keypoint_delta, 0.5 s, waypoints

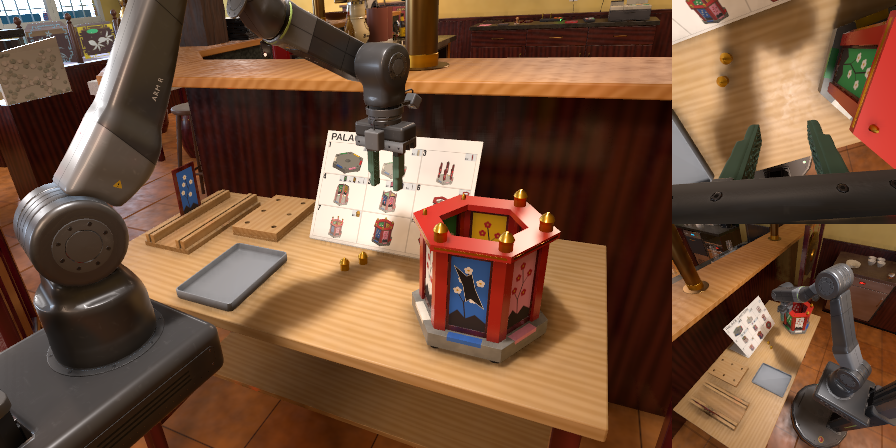R 78 349 893, 0 100 1, 76 0 -65, 44. Base. Camera 610, -3 44 90, 100 7 0

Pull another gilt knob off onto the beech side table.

R573479316506500504492500490 B500500500
